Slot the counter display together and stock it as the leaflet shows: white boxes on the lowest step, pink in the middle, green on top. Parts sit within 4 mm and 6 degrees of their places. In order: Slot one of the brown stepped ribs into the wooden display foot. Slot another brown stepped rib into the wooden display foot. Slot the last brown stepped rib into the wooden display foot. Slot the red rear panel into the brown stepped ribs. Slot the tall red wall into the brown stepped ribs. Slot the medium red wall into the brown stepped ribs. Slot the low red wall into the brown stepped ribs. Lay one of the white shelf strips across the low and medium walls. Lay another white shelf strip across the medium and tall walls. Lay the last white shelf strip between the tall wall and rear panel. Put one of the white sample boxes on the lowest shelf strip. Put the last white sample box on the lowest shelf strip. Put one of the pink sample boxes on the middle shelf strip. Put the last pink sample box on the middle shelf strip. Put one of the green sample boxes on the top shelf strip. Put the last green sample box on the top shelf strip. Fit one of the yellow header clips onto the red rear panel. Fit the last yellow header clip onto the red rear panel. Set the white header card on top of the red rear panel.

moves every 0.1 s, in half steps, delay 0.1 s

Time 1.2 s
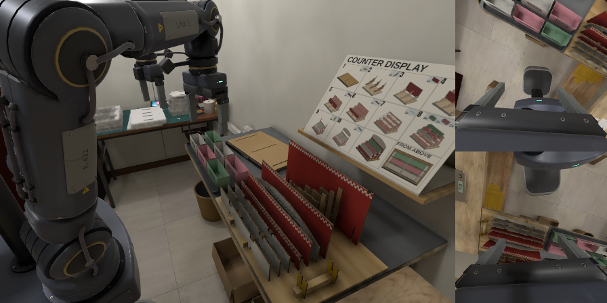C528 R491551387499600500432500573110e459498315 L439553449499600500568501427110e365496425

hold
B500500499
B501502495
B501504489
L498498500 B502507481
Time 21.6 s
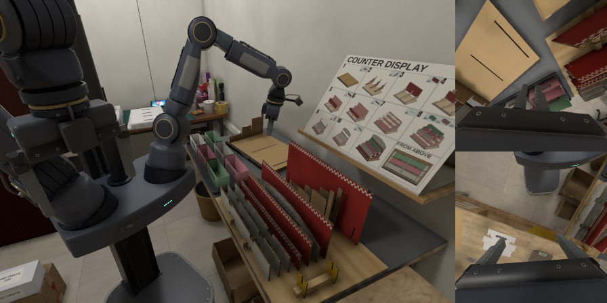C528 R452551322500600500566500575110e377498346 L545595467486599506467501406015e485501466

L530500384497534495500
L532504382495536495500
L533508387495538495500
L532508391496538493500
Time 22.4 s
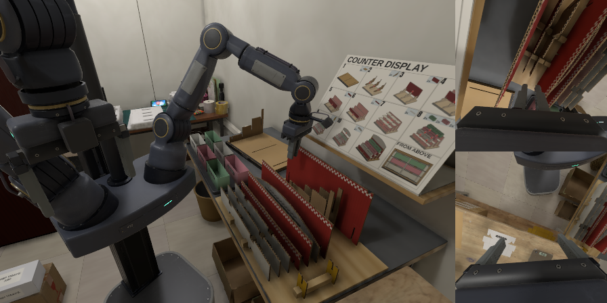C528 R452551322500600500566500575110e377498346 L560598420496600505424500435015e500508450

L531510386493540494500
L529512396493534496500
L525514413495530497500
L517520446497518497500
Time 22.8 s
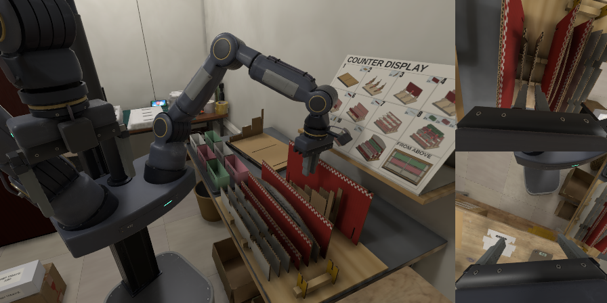C528 R452551322500600500566500575110e377498346 L566600397499600502410500457015e508516439

L508526475497508497500
L503520495
L500508502
L500500502500500500500
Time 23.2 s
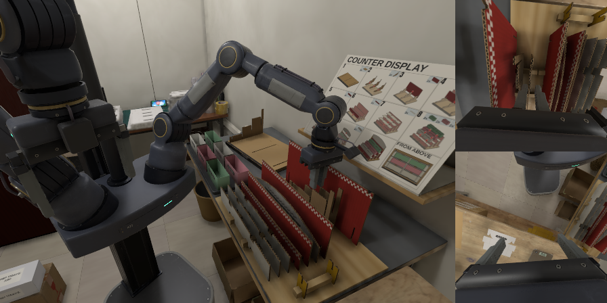C528 R452551322500600500566500575110e377498346 L568605392501600500407501463015e510518437

hold
hold
hold
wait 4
L499518504
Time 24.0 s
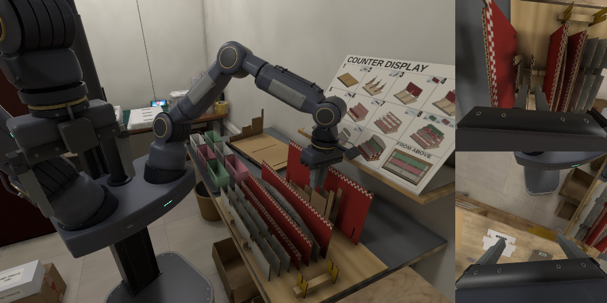C528 R452551322500600500566500575110e377498346 L569605392500600500407501463015e510518437

L499536504
L500542502
L500534500
L500520502
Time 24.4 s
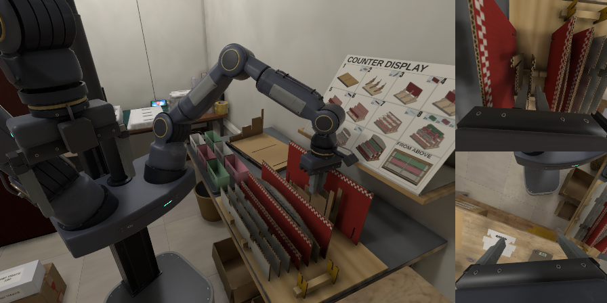C528 R452551322500600500566500575110e377498346 L569611392500600500407500463015e512521436

hold
hold
L498498501500500500485
hold
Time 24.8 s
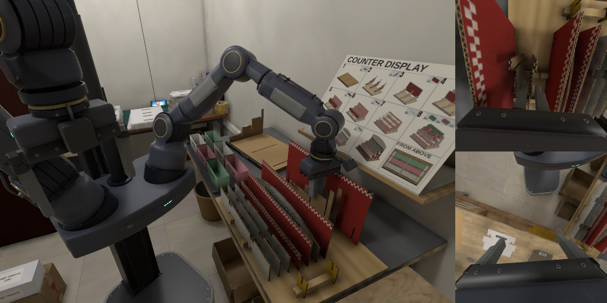C528 R452551322500600500566500575110e377498346 L569613392500600500407500463015e512521436

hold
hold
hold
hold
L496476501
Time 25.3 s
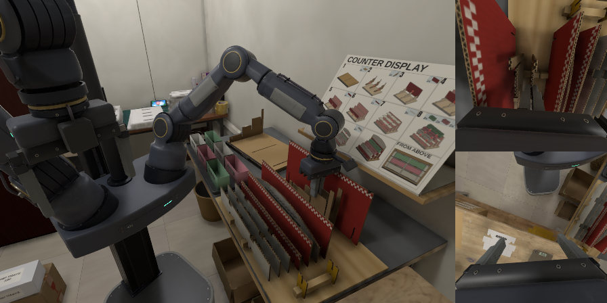C528 R452551322500600500566500575110e377498346 L569613392500600500407500463003e512521436

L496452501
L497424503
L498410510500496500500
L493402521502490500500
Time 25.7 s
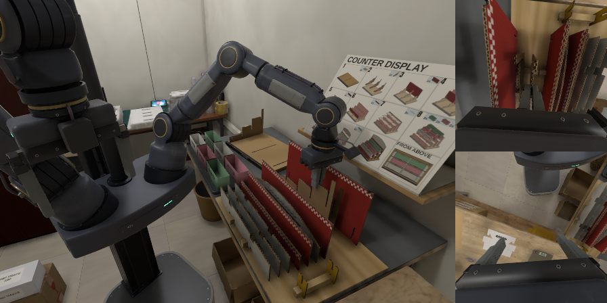C528 R452551322500600500566500575110e377498346 L569600393501600500407501462004e509517438

L485400536504486501500
L479404555506480499500
L473412572508474500500
L468422583508468500500
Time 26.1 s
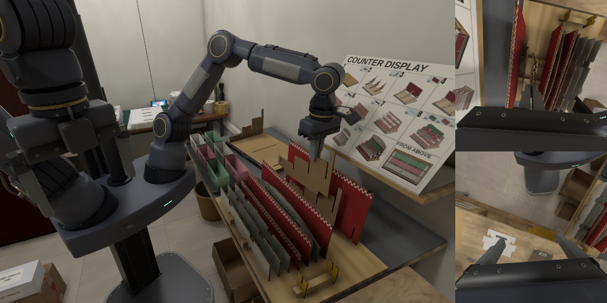C528 R452551322500600500566500575110e377498346 L565581403501600504414502450003e501509445

L468430591508466502500
L467444597508464502500
L466454599510462502500
L466462599510460502500
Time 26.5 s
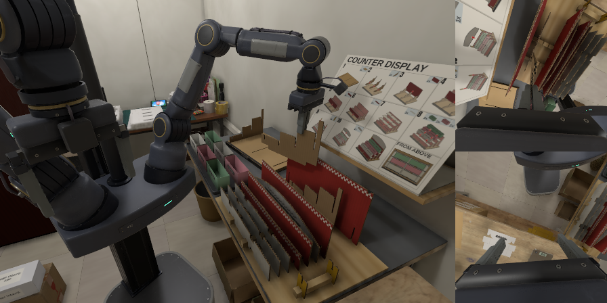C528 R452551322500600500566500575110e377498346 L558569422498600509429505430003e491502454

L468468599510462502500
L470474602508462502500
L474480601508464502500
L483488590508468502500
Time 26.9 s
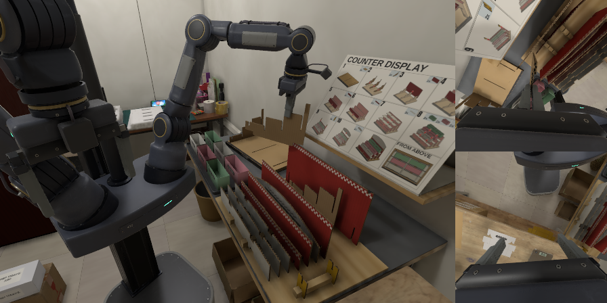C528 R452551322500600500566500575110e377498346 L553563443494599514450509414003e483499463

L489492573506474501500
L494496542
L496498518502494499500
hold
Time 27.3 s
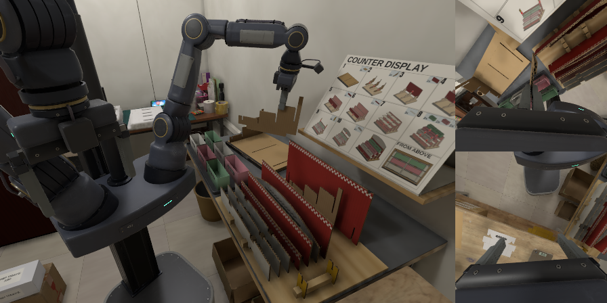C528 R452551322500600500566500575110e377498346 L551563453492598515461511409003e481499465

hold
L499504520500494500500
L501512548500484502500
L504522577501474502500
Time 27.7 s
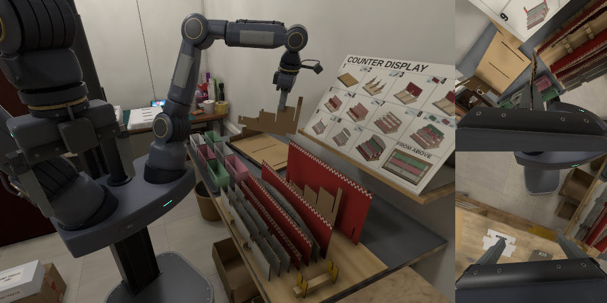C528 R452551322500600500566500575110e377498346 L552564457491598515466511407003e481499465

L506528596504468501500
L508532605504464501500
L507532607504462499500
L510532605504460499500
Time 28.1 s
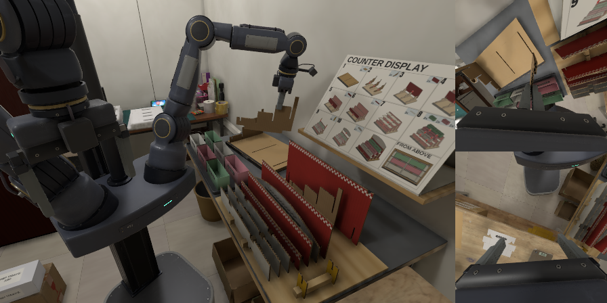C528 R452551322500600500566500575110e377498346 L553570477486598515490513401003e484501466

L513532600504462499500
L515538600504462499500
L515546602507462498500
L515552600507462496500
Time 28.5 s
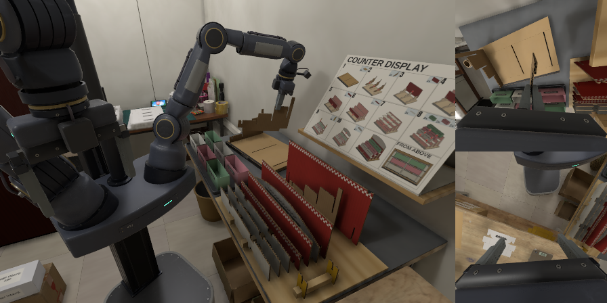C528 R452551322500600500566500575110e377498346 L557579498482598513517516403003e494506467

L517556594508462494500
L516566590508464492500
L514574577508468492500
L511584558508474492500
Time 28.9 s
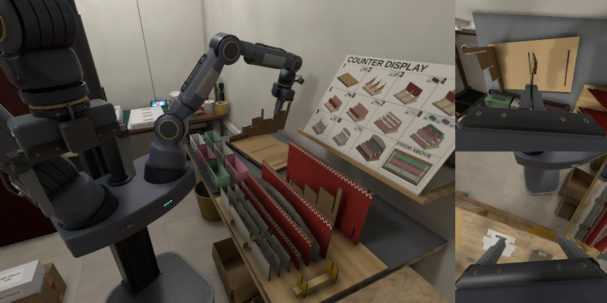C528 R452551322500600500566500575110e377498346 L560592516483598514542520411003e504515470

L507588539508482494500
L500574518505490495500
L497552505
L496524499
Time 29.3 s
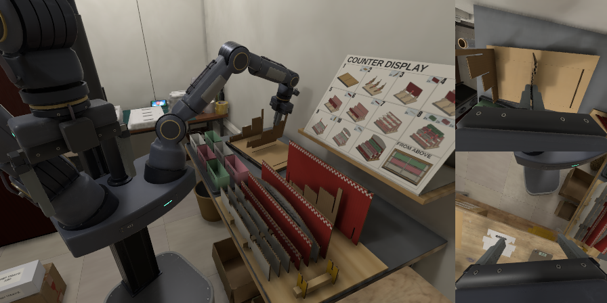C528 R452551322500600500566500575110e377498346 L561608522485598516551522416003e510520472

hold
hold
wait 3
L499496498
hold
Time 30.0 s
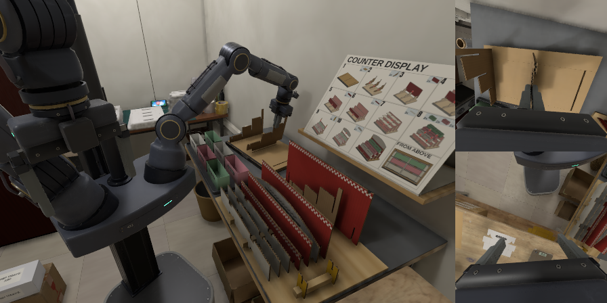C528 R452551322500600500566500575110e377498346 L561609522485598516550521416003e510521472

hold
hold
L496502499
L494508499
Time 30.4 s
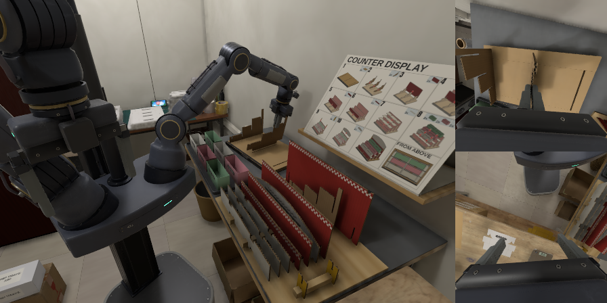C528 R452551322500600500566500575110e377498346 L561609521485598516550521416003e510521472

L494510499
L494508499
L497504497
L499504496
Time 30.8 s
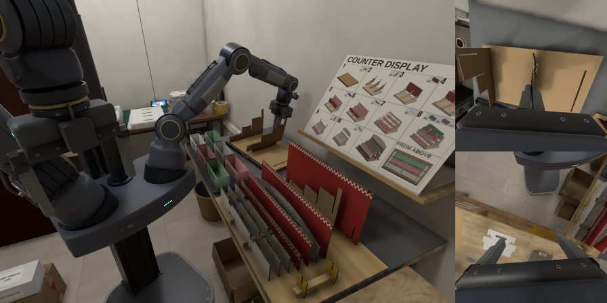C528 R452551322500600500566500575110e377498346 L561610521485598516550522416003e511521472

L500504492
L503502488
L503502486
L505500487
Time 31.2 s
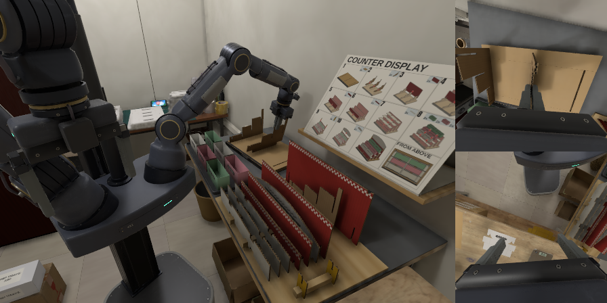C528 R452551322500600500566500575110e377498346 L562611519484597517550522416003e511521471

L503500488
L502500490495500497500
L496500499487500493500
L491500510480500489500
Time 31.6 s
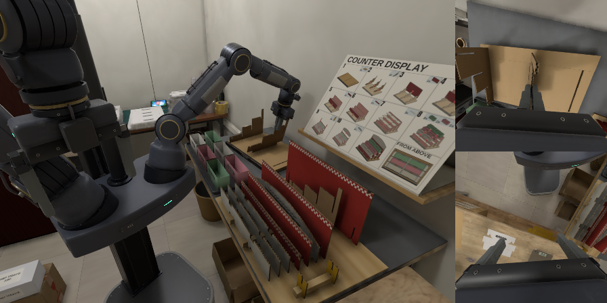C528 R452551322500600500566500575110e377498346 L562611519485598516551521416003e511521471

L485502519477500486500
L482506523479500487500
L485508521482500490500
L488508516485500492500
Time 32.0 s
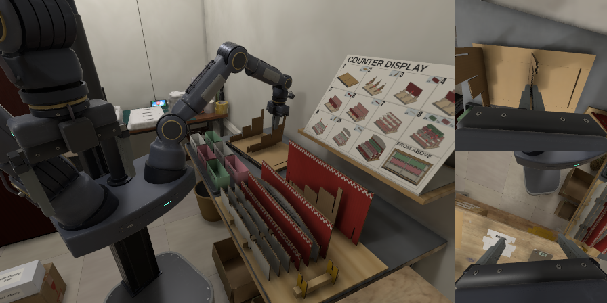C528 R452551322500600500566500575110e377498346 L559612523493600502552505415003e508521478

L491508510491500494500
L493506504
L494504501
hold
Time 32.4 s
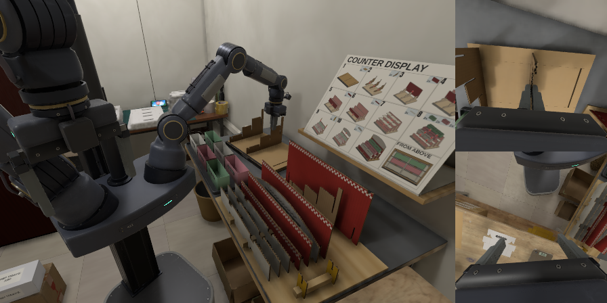C528 R452551322500600500566500575110e377498346 L558614525495600498552501414003e507521480

hold
L498500500500500500515
L498500500500500500512
hold
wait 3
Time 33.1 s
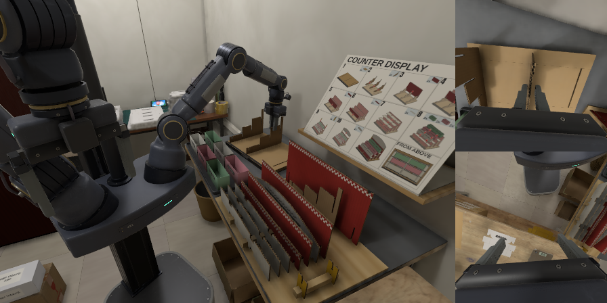C528 R452551322500600500566500575110e377498346 L559614524495600498552501414018e507521480

hold
hold
hold
hold
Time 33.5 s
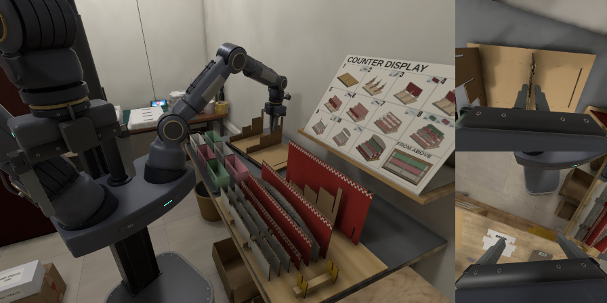C528 R452551322500600500566500575110e377498346 L559614525495600498552501414015e507521480

hold
L496480499
L497462495500502500500
L499454479500508500500
L502458459500518500500
L507456430498528500500
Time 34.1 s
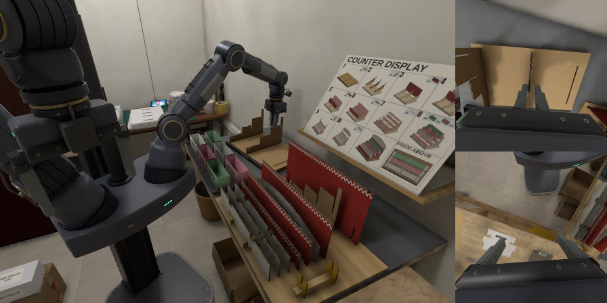C528 R452551322500600500566500575110e377498346 L559607522495600498549501413015e504517478

L511450410500536502500
L512446400500540502500
L513446404500538502500
L513446404498540500500
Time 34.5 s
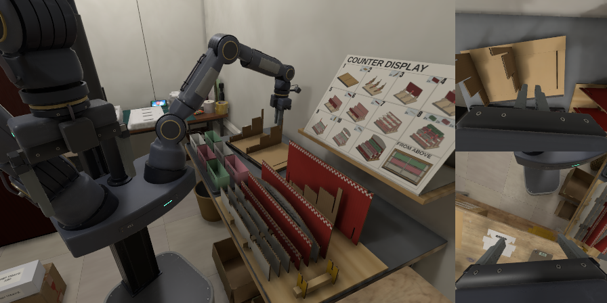C528 R452551322500600500566500575110e377498346 L562598504494600499525501403015e499510471

L513448404500540500500
L511450402500540500500
L515452401500538500500
L519454396498540500500
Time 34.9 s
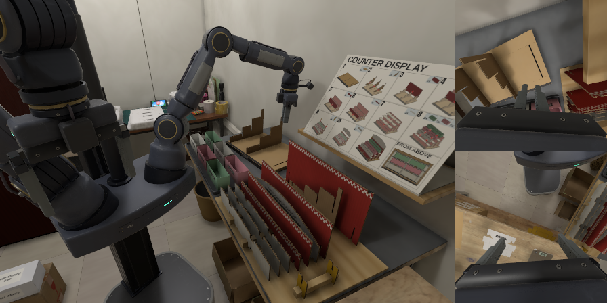C528 R452551322500600500566500575110e377498346 L565587484494600501497501400015e494506467

L518460397498540500500
L516470397499540498500
L514482397499540496500
L510492398499538498500
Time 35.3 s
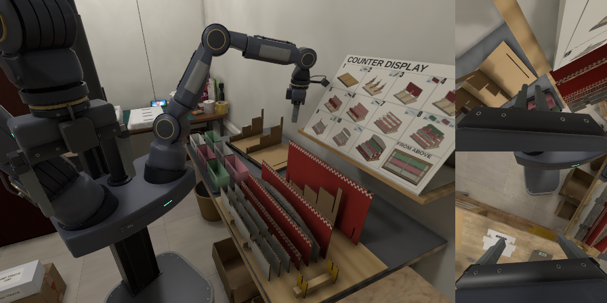C528 R452551322500600500566500575110e377498346 L569580463496600502469501405015e495506463

L509498393499540498500
L509502395499538498500
L507504393499540498500
L509506393499540498500
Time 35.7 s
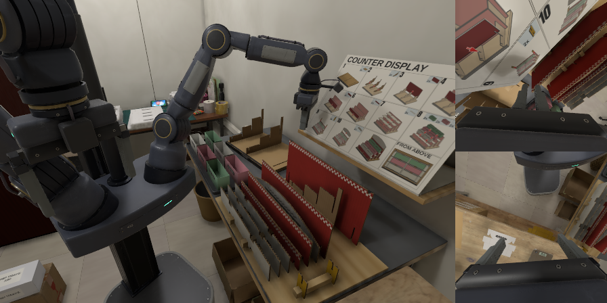C528 R452551322500600500566500575110e377498346 L572580441498600502444501417015e498507457

L509508393499540498500
L509512395498538500500
L507512395498538500500
L505514394499538498500
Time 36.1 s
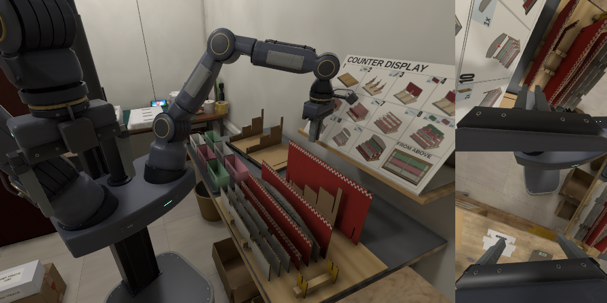C528 R452551322500600500566500575110e377498346 L574582419499600502423500436015e505512448

L503514394499538498500
L500514405498534500500
L500516424498528500500
L500522459498516500500
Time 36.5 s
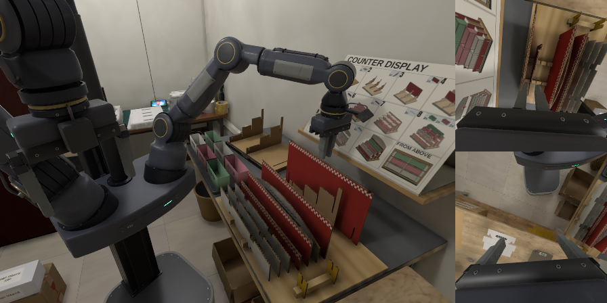C528 R452551322500600500566500575110e377498346 L575586398500600501409500458015e509518438

L500526484498508500500
L498518500
L498506501
hold
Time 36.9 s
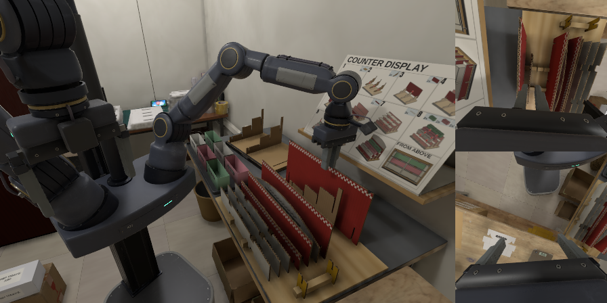C528 R452551322500600500566500575110e377498346 L575590394500600500407500463015e510519437

hold
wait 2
L497500503
hold
hold
